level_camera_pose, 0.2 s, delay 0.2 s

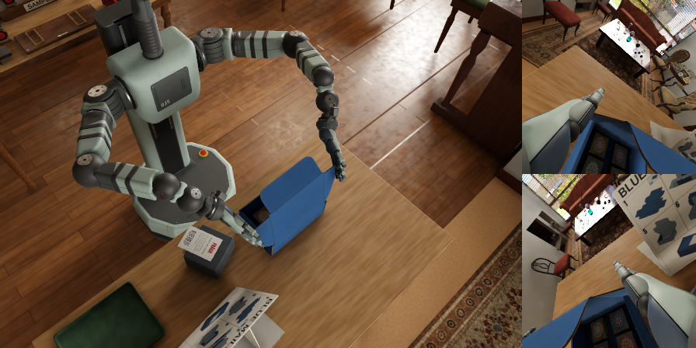R 9 1024 523, 86 23 46, 25 60 -76, 23, tips 47 87 62, 22 121 82, 4 126 89, -14 123 81. L 192 1023 688, -56 23 -80, -73 -60 34, 26, tips 47 -87 62, 22 -121 81, 4 -129 86, -15 -124 80. Base. Camera 2017, 1 84 54, 100 -1 0
R502756381586523546525560424023t500500500i500500500m500500500r500500500 L548756422444523420427440534026t500500500i500500500m500500500r500500500 B500500500

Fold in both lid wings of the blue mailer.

R504756382593520531512563423024m500503496r499498502 L547756421458520411425437521025i500499499m500501500r499503503
